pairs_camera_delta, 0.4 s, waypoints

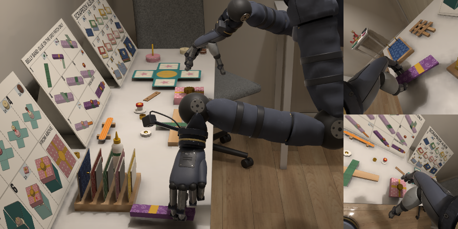R 104 -142 1798, 3 91 41, -90 -15 40, 96, tips 15 -12 123, 21 106 124, 4 106 125, -13 107 122, -28 104 102. L 21 208 1244, 2 91 41, 20 -41 89, 27, tips 15 -24 124, 24 -67 125, 7 -66 125, -10 -42 57, -22 -42 51. Camera 740, -3 -91 -41

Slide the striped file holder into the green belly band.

R: position x=+0 y=+0 z=+0 | L: position x=-2 y=-45 z=+35 rotation rx=+0.1 ry=+9.8 rz=+4.1 grip=-15 thumb thumb_x=+1 thumb_y=-13 thumb_z=-3 index index_x=-1 index_y=+7 index_z=-2 middle middle_x=+0 middle_y=+7 middle_z=-3 ring ring_x=+0 ring_y=+0 ring_z=+0 little little_x=+0 little_y=-1 little_z=-1
